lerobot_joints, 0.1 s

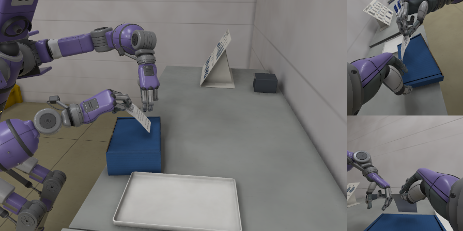R joints 51 60 -12 125 35 -16 66, 569 -175 965, 56 72 -42, 70 -13 70, 0, tips 15 42 124, 24 51 125, 7 55 124, -10 43 56. L joints 137 14 -91 65 108 -69 -20, 612 -42 914, -6 13 -99, -34 93 14, 41, tips 15 -19 124, 23 -75 125, 6 -75 125, -10 -40 66. Torso joints 262. Base. Camera 767 -984 1300, -5 91 -41, 100 6 1
{"right_j1.pos": 50.5, "right_j2.pos": 60.5, "right_j3.pos": -12.5, "right_j4.pos": 125.0, "right_j5.pos": 35.0, "right_j6.pos": -15.7, "right_j7.pos": 66.2, "right_grip.pos": 0, "right_thumb_x.pos": 15.4, "right_thumb_y.pos": 42.0, "right_thumb_z.pos": 123.6, "right_index_x.pos": 24.0, "right_index_y.pos": 51.2, "right_index_z.pos": 124.5, "right_middle_x.pos": 6.5, "right_middle_y.pos": 54.7, "right_middle_z.pos": 123.9, "right_ring_x.pos": -10.0, "right_ring_y.pos": 42.9, "right_ring_z.pos": 55.7, "left_j1.pos": 137.0, "left_j2.pos": 13.9, "left_j3.pos": -90.6, "left_j4.pos": 64.5, "left_j5.pos": 108.4, "left_j6.pos": -69.1, "left_j7.pos": -19.8, "left_grip.pos": 43, "left_thumb_x.pos": 15.1, "left_thumb_y.pos": -18.6, "left_thumb_z.pos": 124.4, "left_index_x.pos": 23.4, "left_index_y.pos": -75.2, "left_index_z.pos": 124.9, "left_middle_x.pos": 6.3, "left_middle_y.pos": -74.8, "left_middle_z.pos": 125.3, "left_ring_x.pos": -9.9, "left_ring_y.pos": -40.3, "left_ring_z.pos": 66.0, "t1.pos": 262.1, "forward.pos": 0.0, "left.pos": 0.0, "turn_left.pos": 0.0}

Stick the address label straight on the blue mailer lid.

{"right_j1.pos": 52.4, "right_j2.pos": 57.8, "right_j3.pos": -13.9, "right_j4.pos": 124.6, "right_j5.pos": 33.9, "right_j6.pos": -17.8, "right_j7.pos": 65.8, "right_grip.pos": 0, "right_thumb_x.pos": 18.4, "right_thumb_y.pos": 53.0, "right_thumb_z.pos": 119.6, "right_index_x.pos": 21.5, "right_index_y.pos": 43.3, "right_index_z.pos": 120.7, "right_middle_x.pos": 6.0, "right_middle_y.pos": 49.2, "right_middle_z.pos": 121.1, "right_ring_x.pos": -9.9, "right_ring_y.pos": 43.0, "right_ring_z.pos": 55.6, "left_j1.pos": 137.1, "left_j2.pos": 14.0, "left_j3.pos": -90.7, "left_j4.pos": 64.8, "left_j5.pos": 108.1, "left_j6.pos": -68.9, "left_j7.pos": -19.5, "left_grip.pos": 44, "left_thumb_x.pos": 15.2, "left_thumb_y.pos": -18.7, "left_thumb_z.pos": 124.4, "left_index_x.pos": 23.4, "left_index_y.pos": -75.2, "left_index_z.pos": 124.9, "left_middle_x.pos": 6.3, "left_middle_y.pos": -75.0, "left_middle_z.pos": 124.9, "left_ring_x.pos": -10.4, "left_ring_y.pos": -40.2, "left_ring_z.pos": 66.1, "t1.pos": 262.0, "forward.pos": 0.1, "left.pos": 0.1, "turn_left.pos": 0.0}
